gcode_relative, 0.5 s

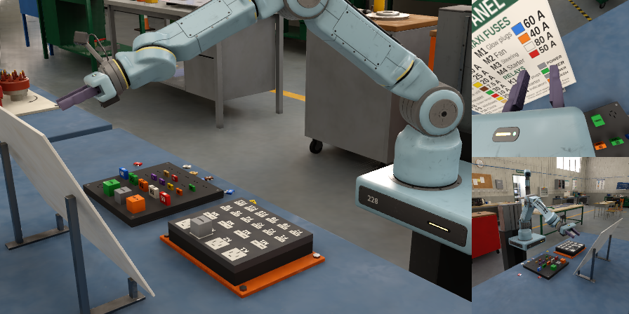R 812 -275 253, 92 -20 -34, -25 -96 -13, 35. Base. Camera 1204 792 537, -56 -75 -35, -80 60 -2

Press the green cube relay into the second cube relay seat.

G91 G1 X-53.9 Y-77.5 Z-40.9 A10.5 B15.1 C-26.8 S34.9
